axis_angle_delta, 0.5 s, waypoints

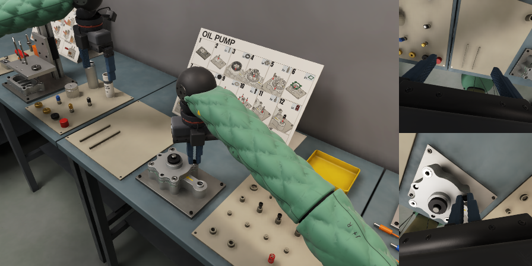R 704 -4 854, 0 0 -100, 76 -65 0, 9. L 698 361 983, -1 0 -100, 0 -100 0, 110. Base. Camera 251 -380 1388, 62 50 -61, 64 -77 3

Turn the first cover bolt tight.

right position: 0.0 0.0 0.1; rotation: -0.01 0.00 -1.00 18.3; gripper: 0.8
left position: 0.0 0.0 0.0
base: 0.0 0.0 0.0
